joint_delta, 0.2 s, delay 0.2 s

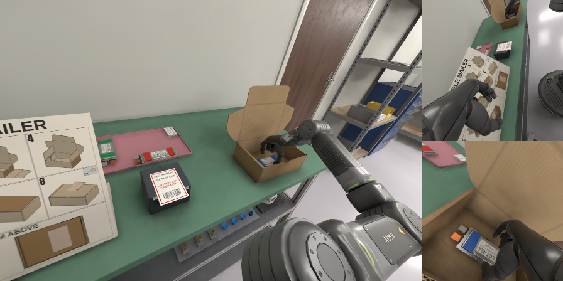R joints 120 133 -91 92 84 -68 -12, 166 -731 32, 0 0 -100, 86 -51 0, 38, tips 15 10 120, 15 83 121, 6 43 69, -10 42 60, -22 41 55. L joints 116 34 -67 97 112 -93 -3, 429 77 264, -5 17 -98, -25 95 17, 41, tips 15 -19 124, 24 -75 125, 7 -75 125, -10 -40 66, -21 -39 59. Torso joints 179. Base. Head -58 28. Camera 126 -80 460, 37 -75 -55, -84 -52 14

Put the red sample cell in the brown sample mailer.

R450472626572509405599501t500501497i500500497m500500505r500498506l501499505 L499500500500500501499499t500500500i500500500m500500500r500500500l500500500 B500500500
